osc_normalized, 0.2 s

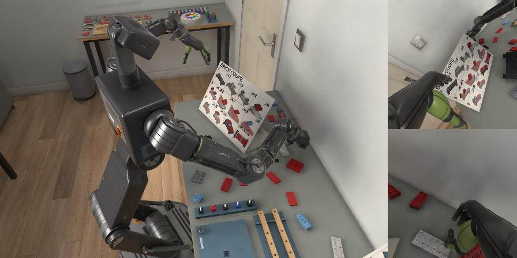R 661 -245 49, 10 21 -97, 91 -41 1, 11, tips 17 28 106, 18 65 108, 6 43 74, -10 40 66, -21 39 59. L 446 268 325, 0 0 -100, -77 64 0, 96, tips 15 12 123, 21 -106 124, 4 -106 125, -13 -107 122, -28 -104 102. Base. Camera -215 -843 1061, 36 64 -68, 85 -53 -5

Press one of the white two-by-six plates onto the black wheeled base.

[-0.125, -0.226, 0.142, 0.000, 0.000, 0.000, 0.78, 0.000, 0.000, 0.000, 0.000, 0.000, 0.000, 0.000, 0.000, 0.000, 0.000, 0.000, 0.000, 0.000, 0.000, 0.000, 0.000, 0.000, 0.000, 0.000, 0.000, 0.000, -1.00, 0.000, 0.000, 0.000, 0.000, 0.000, 0.000, 0.000, 0.000, 0.000, 0.000, 0.000, 0.000, 0.000, 0.000, 0.000, 0.000, 0.000, 0.000]
